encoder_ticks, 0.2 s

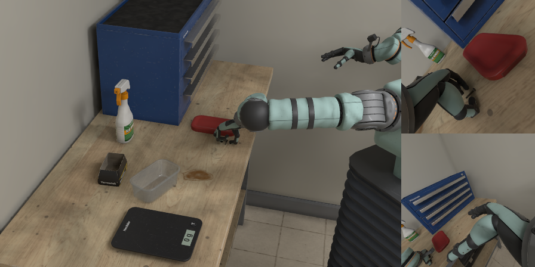R joints 94 50 -71 142 59 -95 -163, 390 44 279, 26 87 -42, 94 -33 -9, 81, tips 13 -10 103, 18 89 104, 3 90 105. L joints 58 78 -75 109 -164 85 -101, 483 391 -1, 0 0 -100, -72 -69 0, 11, tips 15 -23 90, 15 -56 91, 5 -37 62. Torso joints 286. Camera -782 1320 1026, 71 -46 -53, -53 -85 3
3116,2612,1244,3667,2721,973,194,81,13,-10,103,18,89,104,3,90,105,2710,2937,1198,3293,184,3019,903,11,15,-23,90,15,-56,91,5,-37,62,286

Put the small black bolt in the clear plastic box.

3116,2612,1244,3666,2722,974,193,81,13,-10,103,18,89,104,3,90,105,2718,2935,1182,3288,186,3009,914,11,15,-23,91,15,-56,91,5,-37,62,285
